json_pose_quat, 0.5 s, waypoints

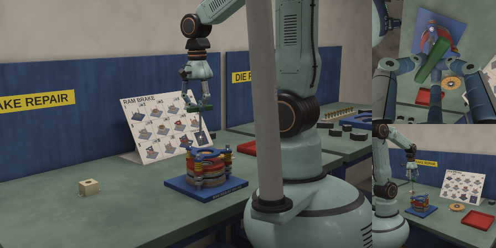R 302 3 291, 0 -1 -100, 94 -34 0, 10, tips 0 -20 146, 6 7 141, -5 8 141. Base. Camera -452 895 491, 66 -72 -21, -74 -67 -3
{"arm": {"position": [0.302, 0.003, 0.291], "rotation": [0.003, 0.818, 0.576, -0.002], "gripper": 0.010, "thumb": [0.000, -0.020, 0.146], "index": [0.006, 0.007, 0.141], "middle": [-0.005, 0.008, 0.141]}, "base": [0.000, 0.000, 0.000]}

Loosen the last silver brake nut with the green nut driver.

{"arm": {"position": [0.303, 0.010, 0.282], "rotation": [-0.002, 0.757, 0.654, 0.001], "gripper": 0.016, "thumb": [0.000, 0.014, 0.121], "index": [-0.006, -0.017, 0.126], "middle": [0.005, -0.017, 0.126]}}
